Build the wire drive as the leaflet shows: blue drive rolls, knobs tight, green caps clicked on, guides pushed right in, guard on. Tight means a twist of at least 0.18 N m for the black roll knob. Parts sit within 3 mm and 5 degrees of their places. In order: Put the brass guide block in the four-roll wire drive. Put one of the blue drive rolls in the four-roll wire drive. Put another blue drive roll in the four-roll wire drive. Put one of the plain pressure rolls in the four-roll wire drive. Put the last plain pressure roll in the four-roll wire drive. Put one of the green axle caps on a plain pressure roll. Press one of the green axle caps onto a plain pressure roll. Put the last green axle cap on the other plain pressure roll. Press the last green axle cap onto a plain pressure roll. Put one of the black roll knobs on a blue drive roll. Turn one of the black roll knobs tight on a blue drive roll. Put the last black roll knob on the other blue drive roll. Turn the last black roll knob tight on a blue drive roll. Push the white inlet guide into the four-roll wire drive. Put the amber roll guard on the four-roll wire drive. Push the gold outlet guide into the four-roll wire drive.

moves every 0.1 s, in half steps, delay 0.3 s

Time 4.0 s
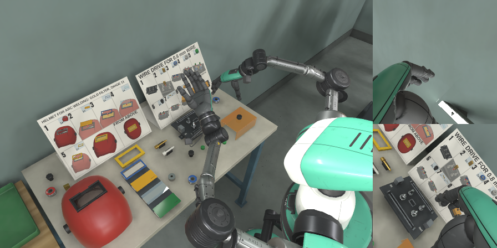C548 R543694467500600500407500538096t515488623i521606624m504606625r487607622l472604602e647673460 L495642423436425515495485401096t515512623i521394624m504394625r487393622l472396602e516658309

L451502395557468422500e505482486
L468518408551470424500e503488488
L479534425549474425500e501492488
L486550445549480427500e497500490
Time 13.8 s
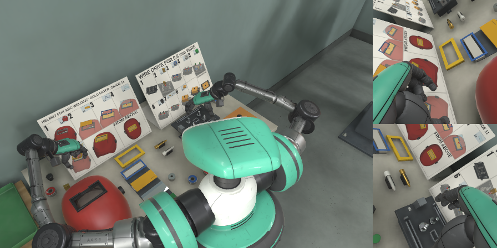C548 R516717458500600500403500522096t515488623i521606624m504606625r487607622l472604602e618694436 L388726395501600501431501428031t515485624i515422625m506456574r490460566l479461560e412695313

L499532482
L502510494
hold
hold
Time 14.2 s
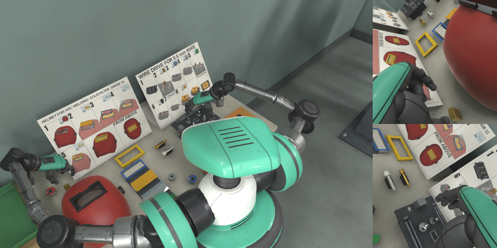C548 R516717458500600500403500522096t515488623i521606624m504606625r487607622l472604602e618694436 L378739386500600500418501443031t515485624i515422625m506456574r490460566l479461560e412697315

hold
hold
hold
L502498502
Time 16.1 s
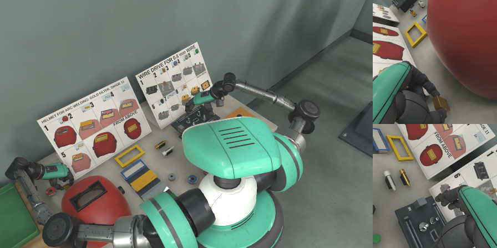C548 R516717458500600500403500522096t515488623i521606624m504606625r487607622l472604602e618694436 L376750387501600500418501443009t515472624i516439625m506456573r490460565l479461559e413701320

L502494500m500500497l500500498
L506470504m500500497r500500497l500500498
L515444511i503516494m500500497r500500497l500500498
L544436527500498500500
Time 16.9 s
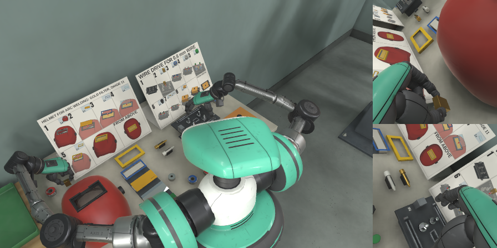C548 R516717458500600500403500522096t515488623i521606624m504606625r487607622l472604602e618694436 L382740391500600500418500442008t515470624i516439625m507456566r490460559l479460553e412698316

L594454552502494498500
L592454550502494498500
L585458546r500499499l500500499
L569466538500496500500
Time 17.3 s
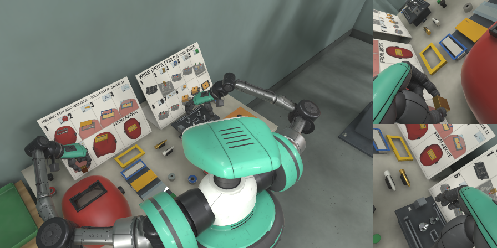C548 R516717458500600500403500522096t515488623i521606624m504606625r487607622l472604602e618694436 L401731401500600499421499439008t515470624i516439625m507455563r490459557l478459552e412696315

L550476527
L525486514
L508494503
hold
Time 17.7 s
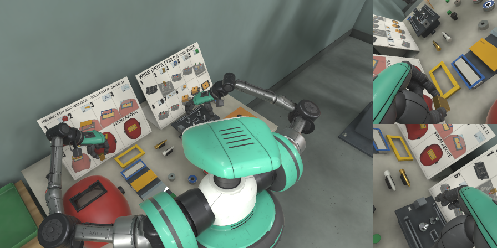C548 R516717458500600500403500522096t515488623i521606624m504606625r487607622l472604602e618694436 L416723410500600500422500437008t515470624i516439625m507455563r490458556l478458551e412696319

hold
hold
hold
B500496500
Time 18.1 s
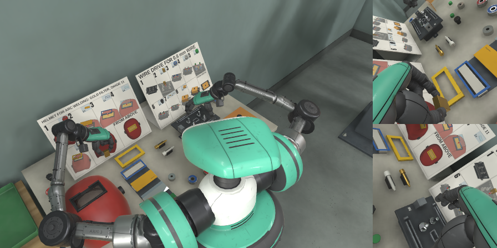C548 R516717458500600500403500522096t515488623i521606624m504606625r487607622l472604602e618694436 L419722411500600500422500437008t515470624i516439625m507455563r490458556l478458551e412696319

B501488501
B502478502
B502469502
B502461503
B503454504
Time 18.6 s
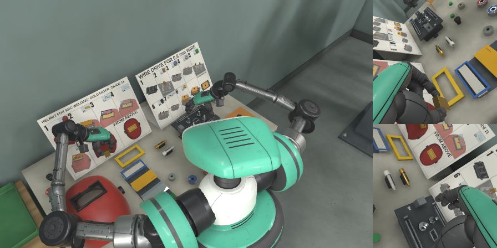C548 R517717459500600500402500522096t515488623i521606624m504606625r487607622l472604602e621694439 L420722412501600500423501437008t515470624i516439625m507455563r490458556l478458551e415696322

B504448504
B504442504
B504438505
B505434506
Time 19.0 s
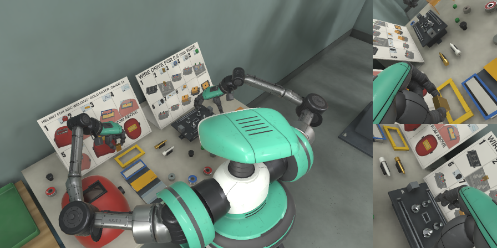C548 R530717470500600500402500521096t515488623i521606624m504606625r487607622l472604602e634694451 L433722421500600500423500436008t515470624i516439625m507455563r490458556l478458551e430696332

B505432505
B505432505
B504433505
B504435506
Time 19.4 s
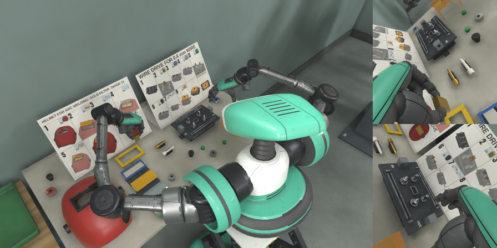C548 R548717486500600500402500520096t515488623i521606624m504606625r487607622l472604602e653694469 L452722436500600500424500435008t515470624i516439625m507455563r490458556l478458551e450696347

B504438505
B504444505
B504449504
B503456504
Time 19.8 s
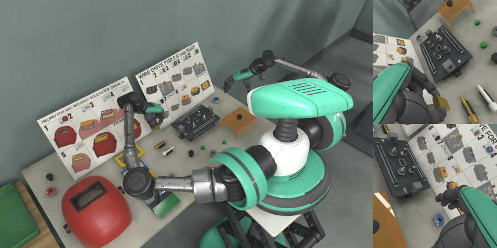C548 R567717503500600500402500518096t515488623i521606624m504606625r487607622l472604602e672694487 L472722452500600500425500434008t515470624i516439625m507455563r490458556l478458551e471696362

B503463503
B502472502
B501481501
B500491501
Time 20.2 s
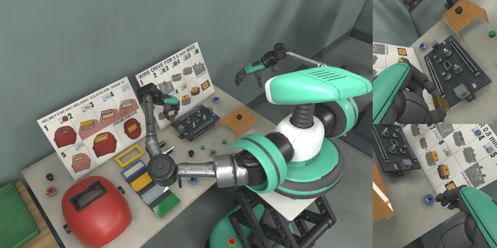C548 R581717516500600500402500517096t515488623i521606624m504606625r487607622l472604602e685694500 L486722464500600500426500433008t515470624i516439625m507455563r490458556l478458551e485696373

hold
Lt503483495i502515495r500499500
hold
hold
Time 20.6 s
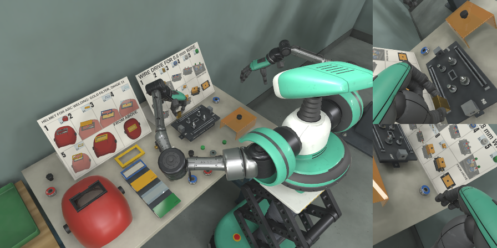C548 R586717520500600500401500517096t515488623i521606624m504606625r487607622l472604602e688694504 L491722468500600500426500433008t515470624i516439625m507455563r490458556l478458551e489696376

hold
hold
hold
hold
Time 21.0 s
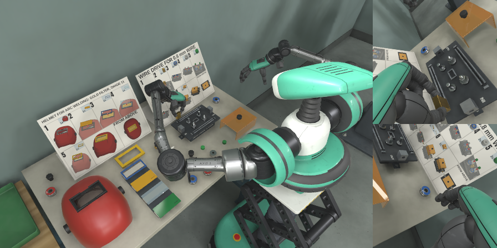C548 R585717520500600500401500517096t515488623i521606624m504606625r487607622l472604602e688694504 L491722467500600500426500433008t516470624i516439625m507455563r490457556l478458551e489696376

R500500500 L500500500
Re502494498 Le502496500
R500502500
Re504482494 L500500500e504484498
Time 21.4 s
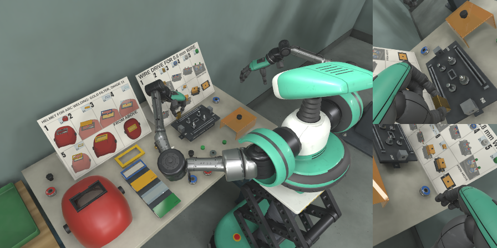C548 R585717520500600500401500517096t515488623i521606624m504606625r487607622l472604602e688694504 L491722467500600500426500433008t516470624i516439625m507455563r490457556l478458551e489696375

Re505478492 Le506480496
Re507470489 Le508472495
R502504498e507472489 L502502498e508474495
Re507470489 Lt500484495e510472495
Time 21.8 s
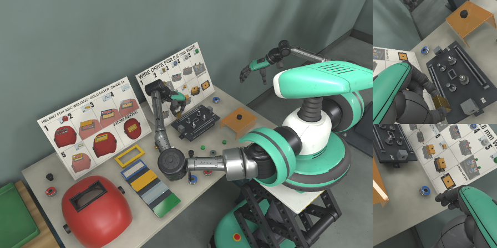C548 R585717520500600500401500517096t515488623i521606624m504606625r487607622l472604602e689691503 L491722467500600500426500433008t516470624i516439625m507455563r490457556l478458551e490693375

Re505466490 Le510470495
Re505464490 Le510468497
Re505464490 Le510468497
Re503464490 Le510466497
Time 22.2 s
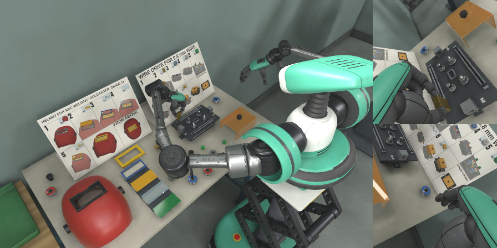C548 R585717520500600500401500517096t515488623i521606624m504606625r487607622l472604602e690685501 L491722467500600500426500433008t516470624i516439625m507455563r490457556l478458551e492687374

R502502498e503464492 Le510466499
Re503466492 Le510468499
R500500498e501466492 L502500498e510470499
Re499466492 Le510468501
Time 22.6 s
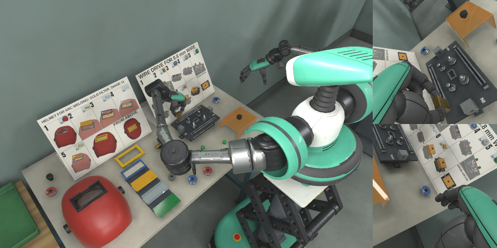C548 R585717520500600500401500517096t515488623i521606624m504606625r487607622l472604602e691678499 L491722467500600500426500433008t515470624i516438625m507455563r490457556l478458551e494680374

Re500468494 Le508468501
Re500472494 Le506472502
R502500500e500478496 L500498500e506480502
Re500480496 Le506482502
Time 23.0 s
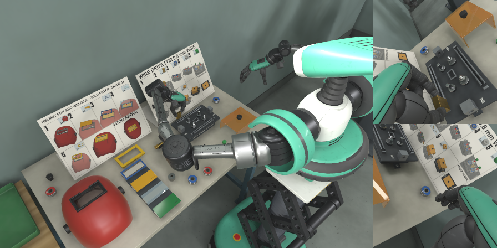C548 R585717520500600500401500517096t515488623i521606624m504606625r487607622l472604602e691671498 L491722467500600500426500433008t515470624i516438625m507455563r490457556l478458551e496674374

hold
R500496498e500488498 Le502488500
Re498490500
hold
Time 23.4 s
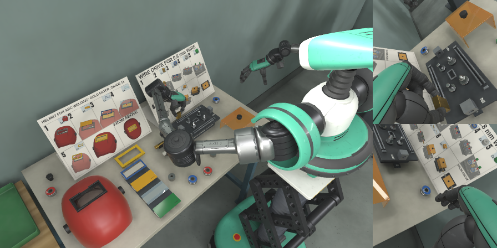C548 R585717520500600500401500517096t515488623i521606624m504606625r487607622l472604602e691667497 L491722467500600500426500433008t515470624i516438625m507455563r490457556l478458551e497670375

hold
hold
hold
hold
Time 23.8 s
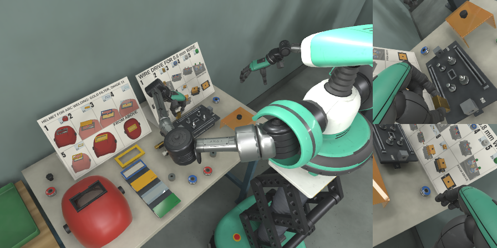C548 R585717520500600500401500517096t515488623i521606624m504606625r487607622l472604602e691666497 L491722467500600500426500433008t515470624i516438625m507455563r490457556l478458551e497669375

Ri499500500m500496500
Ri497500500m500476497r500484501l500495502
Ri496500500m501450480r500456492l502471507
Ri495500500m502446456r502438465l506442491 Lt502484495
Rm502467457r503454448l507442463
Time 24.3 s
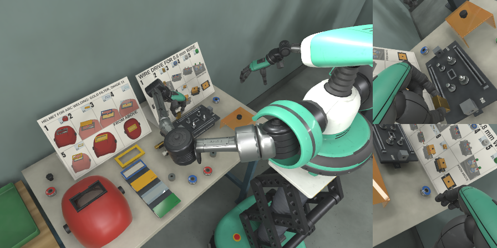C548 R585717520500600500401500517096t515488623i520606624m504603625r487606622l472604602e691666497 L491722467500600500426500433008t515470624i516438625m507455563r490457556l478458551e497669375

Rm501488475l505469455
R500500500r501497481l501494468
Rm500499495
Rr500500496l500500495
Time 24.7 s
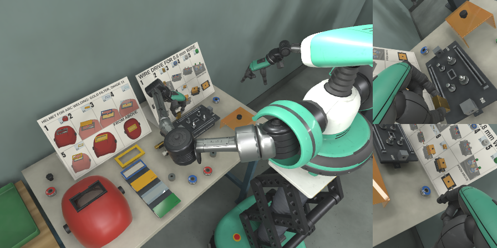C548 R585717520500600500401500517072t515488623i515605624m506545581r490540579l479539581e691666497 L491722467500600500426500433008t515470624i516438625m507455563r490457556l478458551e497669375

R492504501500506500500t500504501i500491502 L510500503
R466520504500530500500t500509502i500485502 L541506519
R438540506500554500500t500511501i500486501 L572514535
R412554510500574500500t500512500i500496500 L595524548500498500500
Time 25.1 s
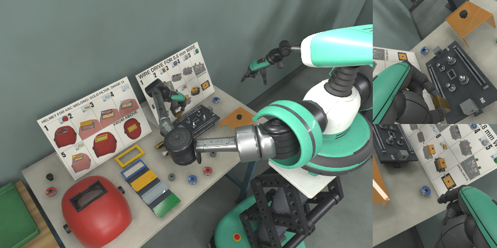C548 R585717520500600500402500517071t515488623i515605624m506544575r490540568l479539560e690666497 L491722467500600500426500433008t515470624i516438625m507455563r490457556l478458551e497669375

R401560515500586500500t500503500i500499500 L593534546
R393560515500594502500t500511501i501487500m500500498r500501498l500500499 L564546530
R393562513502594502500t500503500i500498500m501500500r500500499l501500500 L529546512
R395562513504592500500t500513500i500491500m500500499r500500499l501500499 L506530502
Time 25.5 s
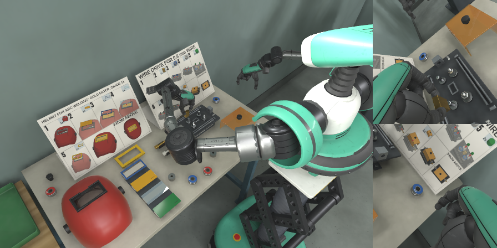C548 R572726522501600499416501554051t515502624i515591626m506544574r490540567l478539559e674677500 L506726474500600500427500432008t515470624i516438625m507455563r490457556l478458551e499673379

R404556510504584500500t500498499i500506499m500500501r500500501l500500501e337536461
R422544507502568500500
R446530506502548500500i500506500
R474514504502526500500
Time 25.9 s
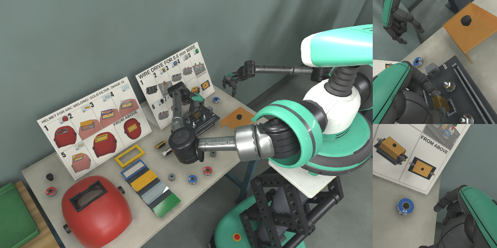C548 R551739526500600499466501594038t515510625i515583626m506544574r490540565l479539559e642689495 L512733477500600500427500432008t515470624i516438625m507455563r490457556l478458551e500676381

hold
hold
hold
R500500500
